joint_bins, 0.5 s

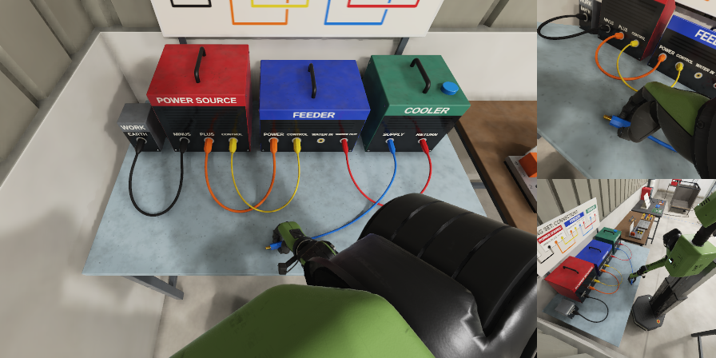R joints -34 10 107 -32 34, 300 -203 17, 12 21 -97, 93 -35 4, 16, tips 15 30 125, 24 60 126, 6 61 126, -10 40 66. Torso joints 909. Base. Head -33 58. Camera 108 -38 800, 44 -29 -85, -55 -84 0

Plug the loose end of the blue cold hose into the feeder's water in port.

128 129 129 127 129 0 132 161 113 125 111 121 127 116 121 128 128 126 128 128 128 128 128 128
